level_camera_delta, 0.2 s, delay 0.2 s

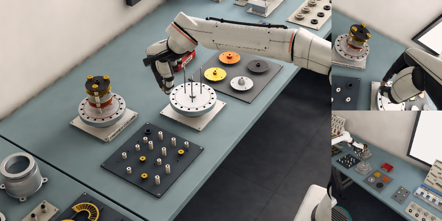R -53 930 1187, 5 100 2, -47 0 88, 3, tips 21 49 176, 23 82 178, 10 64 89, -14 60 80, -31 59 73. Base. Camera 1079, -3 66 75, 100 5 0

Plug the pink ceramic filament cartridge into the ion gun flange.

R531467520486508531497t502513497i503484495m500499500r499500500l501500500 B500500500
